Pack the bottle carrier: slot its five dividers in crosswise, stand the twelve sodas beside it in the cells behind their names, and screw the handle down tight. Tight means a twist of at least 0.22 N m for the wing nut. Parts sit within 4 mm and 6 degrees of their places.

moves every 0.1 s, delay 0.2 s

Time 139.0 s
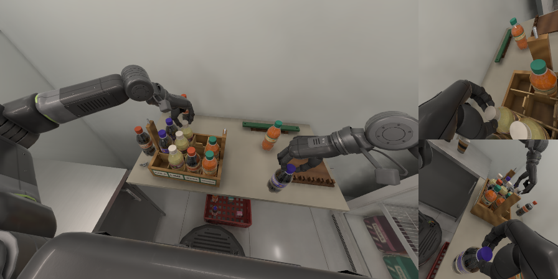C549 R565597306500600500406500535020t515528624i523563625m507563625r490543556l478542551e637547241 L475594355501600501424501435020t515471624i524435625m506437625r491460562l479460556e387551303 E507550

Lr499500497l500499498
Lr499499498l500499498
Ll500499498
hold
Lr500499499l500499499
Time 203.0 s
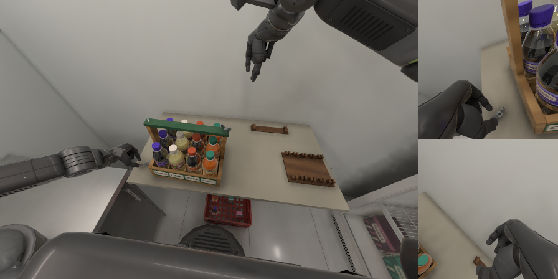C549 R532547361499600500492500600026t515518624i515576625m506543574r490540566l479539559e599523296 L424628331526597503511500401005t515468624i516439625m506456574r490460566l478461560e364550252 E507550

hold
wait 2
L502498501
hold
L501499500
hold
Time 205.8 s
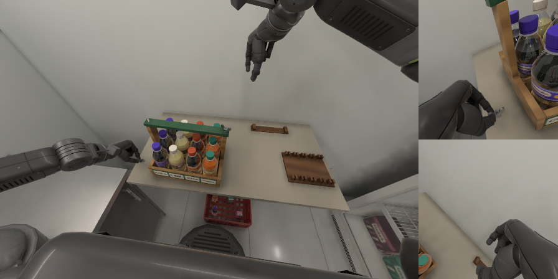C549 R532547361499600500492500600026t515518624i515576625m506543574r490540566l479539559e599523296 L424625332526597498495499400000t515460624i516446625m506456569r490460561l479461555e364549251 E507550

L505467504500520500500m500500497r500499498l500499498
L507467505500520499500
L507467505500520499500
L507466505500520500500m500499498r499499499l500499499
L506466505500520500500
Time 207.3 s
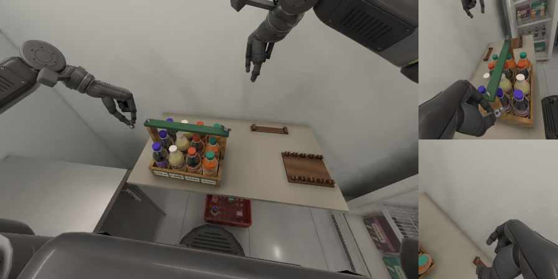C549 R532547361499600500492500600026t515518624i515576625m506543574r490540566l479539559e599523296 L434578340513597478412501453000t515461624i516446625m506455563r490458556l478458551e370548276 E507550

L526494513500516500500
L522497511500512500500
L515498508500507500500
L507498503501503500500
hold
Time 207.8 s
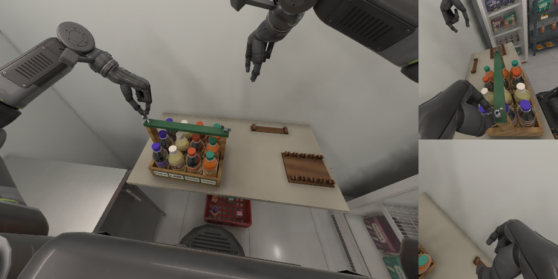C549 R532547361499600500492500600026t515518624i515576625m506543574r490540566l479539559e598523295 L446574347505596474402500481000t515460624i516446625m506455563r490458556l478458551e380547294 E507550

hold
L501499498
hold
L501502498500496498500
L500504497500493496500
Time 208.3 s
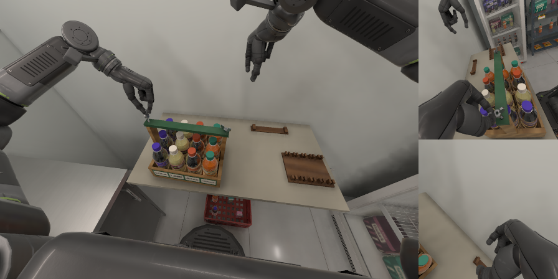C549 R532547361500600500492500600026t515518624i515576625m506543574r490540566l479539559e599523296 L447574348505597475402501483000t515460624i516446625m506455563r490458556l478458551e381547296 E507550

L499503497500495496500
L499500497500498498500
hold
L502499499
hold
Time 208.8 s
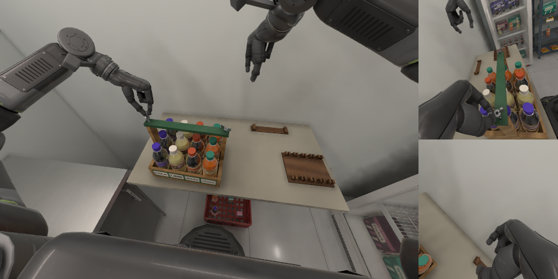C549 R532547361499600500492500600026t515518624i515576625m506543574r490540566l479539559e599523296 L446575348511596475403505476000t515460624i516446625m506455563r490458556l478458551e379549293 E507550

hold
hold
L500499498
hold
L501499498
hold
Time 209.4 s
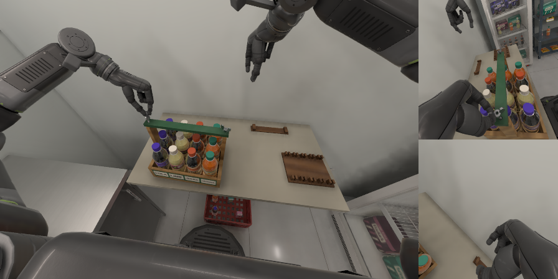C549 R532547361499600500492500600026t515518624i515576625m506543574r490540566l479539559e599523296 L446575348511596475403505476000t515460624i516446625m506455563r490458556l478458551e379549293 E507550

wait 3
L500500498
L500501498
L500501499
hold
hold
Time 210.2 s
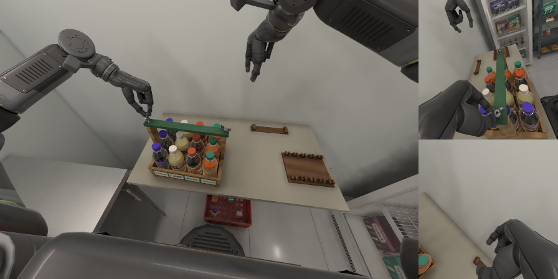C549 R532547361499600500492500600026t515518624i515576625m506543574r490540566l479539559e599523296 L446576347511596475403505476000t515460624i516446625m506455563r490458556l478458551e379549292 E507550

L501499498
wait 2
L501501499
L501504499t502494499i501506498r500499500
Lt500498499i500502499
L501501499t500501500i500499500r500501500
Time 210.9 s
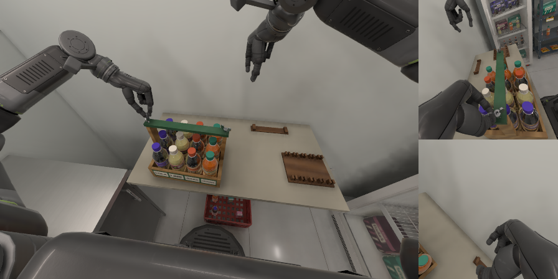C549 R532547361499600500492500600026t515518624i515576625m506543574r490540566l479539559e599523296 L446576347511596475403505476000t515460624i516446625m506455563r490458556l478458551e379549292 E507550

Li500499500r500501500
Lt500502500i500498500
Lt500502500i500498500
Lt500506500i499493500m500500502r500500501l500501501
Lt500512500i499488500m500499504r500502503l500501503
Lt500517500i499483500m500500505r500501506l501503504
Lt500519500i499482500m500501507l501502506
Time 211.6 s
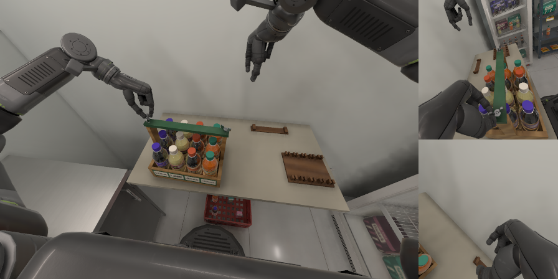C549 R532547361499600500492500600026t515518624i515576625m506543574r490540566l479539559e599523296 L446578348511596475403505476000t515463624i516443625m506455563r490458556l478458550e379549292 E507550

Lt500519500i500481500m500502506r500500503l500501503
Lt500519500i500482500m500501505r500500502l500500502
Lt500518500i500483500m500500503r500500502l500500502
Lt500512500
Lr500500502
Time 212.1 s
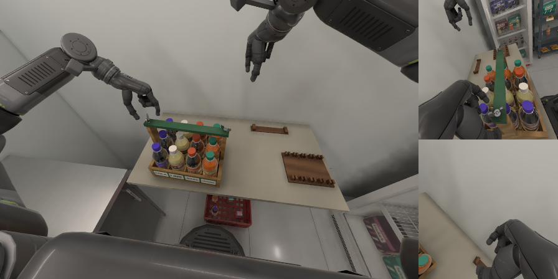C549 R532547361499600500492500600026t515518624i515576625m506543574r490540566l479539559e599523296 L446578348511596475403505476040t515491624i515415625m506456572r490460562l478461556e379549292 E507550

Lr500500502l501500502
hold
hold
R494507492500497500500t500494500i500506500
R485515485500494500500t500489500i500511500
R476524478500491500500t500484500i500516500
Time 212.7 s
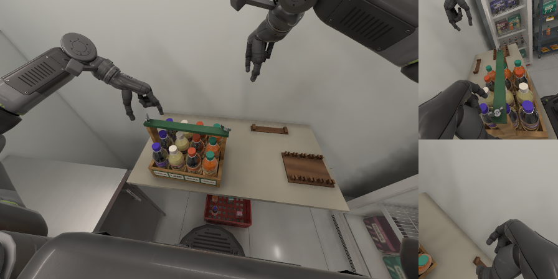C549 R532547361499600500492500600026t515518624i515576625m506543574r490540566l479539559e599523296 L446578348511596475403505476057t515503624i515404625m506456574r490459566l479461560e379549292 E507550

R470527475500489500500t500484500i500515500
R469530473500487500500
R469529472500487500500t500495500
R472528473500488500500
R474526474500489501500
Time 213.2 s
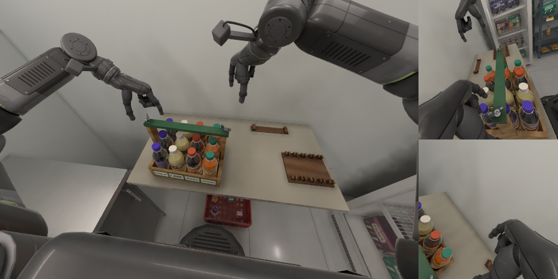C549 R519559351500600500476500597055t515499624i515595626m506543574r490540566l479539559e598528298 L446578348511596475403505476057t515503624i515404625m506456574r490459566l479461560e379549292 E507550

R479522478500491501500e494508505
R484517483500493500500 Le500497499
R491509491500496500500
hold
hold
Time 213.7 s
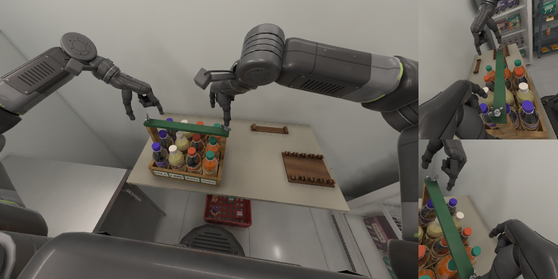C549 R507571340500600500460500592057t515498624i515596626m506543574r490540566l479539559e595533301 L446577347511596475403505476057t515503624i515404625m506456574r490459566l479461560e379549292 E507550

R502499499
hold
L505499497504500502500
R500498498 L513499495511500505500
R500501497 L519500493516500507500
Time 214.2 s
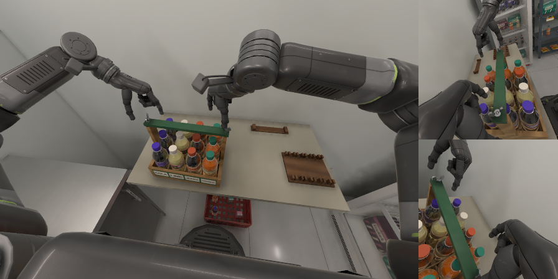C549 R506572339500600500458500591057t515498624i515596626m506543574r490540566l479539559e595534301 L446577348511596475403505476057t515503624i515404625m506456574r490459566l479461560e379548292 E507550

R501507498 L522500492518500508500
R503512499 L519500496515500506500
R502514500 L513499502
R499511502 L508499507
R496506505 L506500509
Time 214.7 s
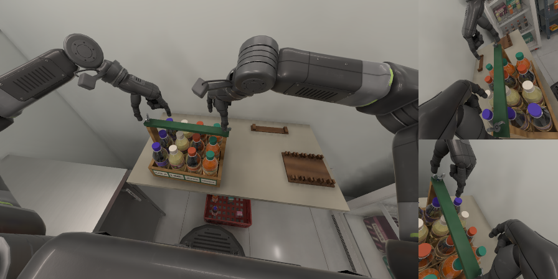C549 R506574339500600500458500591057t515498624i515596626m506543574r490540566l479539559e595535302 L454578347501600498403500477057t515503624i515404625m506456574r490459566l479461560e377547291 E507550

R496501508 L507500507
R497500509 L510499504
R500499509 L512498501
R504499508 L513498499501500500500t499497501
R508499508 L513499496t500495501
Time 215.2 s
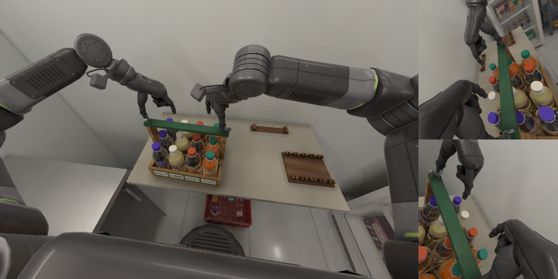C549 R505578342500600500458500591057t515498624i515596626m506543574r490540566l479539559e593537303 L457578350500600500403500477060t516505624i515404625m506456574r490459566l479461560e380547294 E507550

R511499508 L513499493
R512499507t496503500 L511499491t502492502
R514499505t492504501 L509499489t505492502
R516499501t488505501 L506499487t507493502
R516500497t486503500 L502499486t509495501
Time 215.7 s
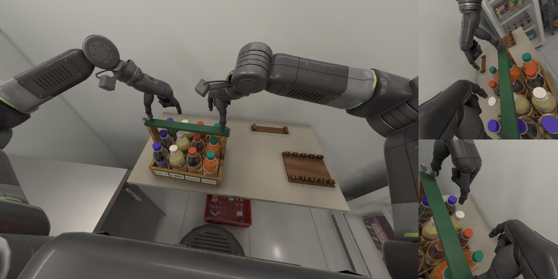C549 R507578346499600500459500591060t524495624i515596626m506543574r490540566l479539559e595538303 L462578349500600501403501477059t510505623i515404625m506456574r490459566l479461560e382547296 E507550

R513499492t486500499 L498499486t508497501
R510499489t491497498 L494499488t507500500
R505499488 L491499491t505503500e493498490
R501499488t499495499 L488500495t504505499
R498499489t505497500 L488499498t502507499
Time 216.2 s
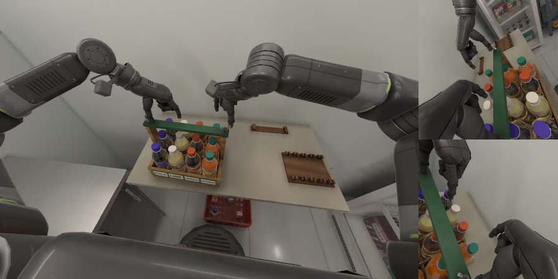C550 R512578345500600500459500591051t511503625i515596626m506543574r490540566l479539559e599539299 L462579344500600500403500477051t515496625i515404625m506456574r490459566l479461560e379547292 E507550

R496499489t507499501 L489499501t500508499
R493499491e495495502 L491498504t498508499
R491499492 L493498507t497507499
R490500495t501500500 L495498509t496506499
R490500498 L498499510t495506499
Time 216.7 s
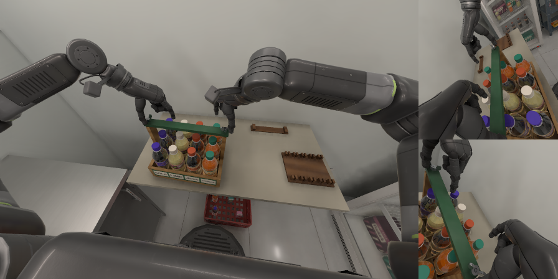C549 R511578340500600500458500591057t514498624i515596626m506543574r490540566l479539559e599538300 L456579344500600500403501477055t520500625i515404625m506456574r490459566l479461560e377547290 E507550

R491500502 L502499510t494504499
R492500504 L505499509t493502499
R493500507 L507499507t493500499
R496499509 L509499505t493498500
R499499510 L510499503t494496500
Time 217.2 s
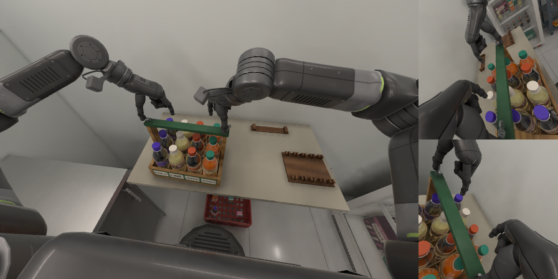C549 R506578340500600500458500591057t515497624i515596626m506543574r490540566l479539559e595537302 L456579349500600500403500477062t518507624i515404625m506456574r490459566l479461560e379547292 E507550

R502498511t501505501 L511500501t496494501
R505498511t499507501 L512500498t498493501
R508499510t498508501 L513500494t499493501
R511499507t496508501 L512499491t501492501
R514499504t494506501 L510498489t503492501
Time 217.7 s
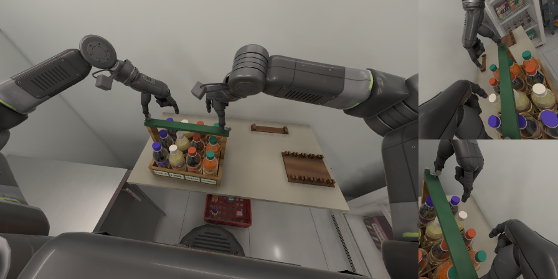C549 R505578345500600500458500591061t518493624i515596626m506543574r490540566l479539559e593538304 L459579351500600501403500477062t512507623i515404625m506456574r490459566l479461560e381547296 E507550

R514498500t493504501 L507497488t505493502
R514498497 L503498487t507495502
R512498493t494499500 L499498486t508497501
R510498491t496496499 L496499487t508499501
R507498489t497494499 L493499489t508502500
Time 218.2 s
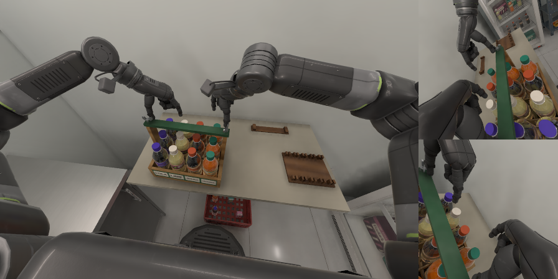C550 R510578347500600500459500591051t516503626i515596626m506543574r490540566l479539559e597539301 L463579346500600501403500477054t510499624i515404625m506456574r490459566l479461560e381547294 E507550

R505498488t499493498 L490500492t506504500e493499490
R501499488t500492498 L489500496t505506500e495497492
R497500488t501492498 L489500500t503507499
R493500489t502493499 L490499503t500508499
R492498491e495494502 L491499506
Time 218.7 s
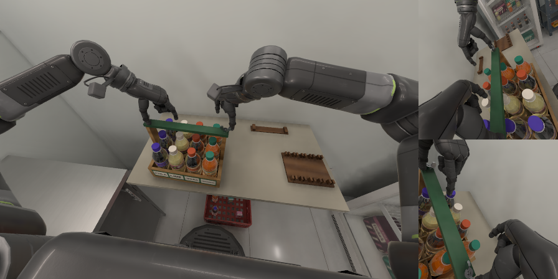C549 R513578342500600500459500591053t512501624i515596626m506543574r490540566l479539559e600539299 L459579343500600501403500477051t519496625i515404625m506456574r490459566l479461560e377547290 E507550

R490499494t504497500 L493498508t496507499
R490499497t505498500 L496498509t495507498
R489500500t506499500 L499498509t493505498
R490500503t506501501 L503499510t493504499
R491500505t506502501 L506500509t492501499
